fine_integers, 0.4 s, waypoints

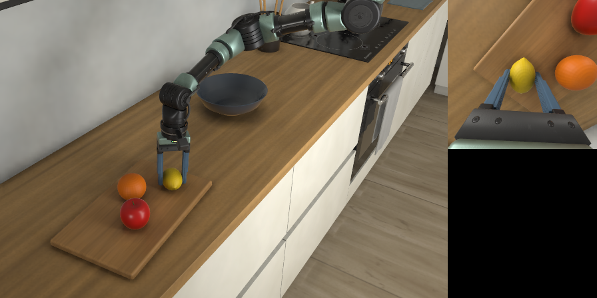R 369 415 45, 2 12 -99, 67 74 10, 52. Camera -312 1194 845, 46 -69 -56, -83 -55 0
36948,41479,4512,-11121,-29051,-1818,5178

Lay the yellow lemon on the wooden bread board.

36944,41511,4380,-11118,-29048,-1811,7981
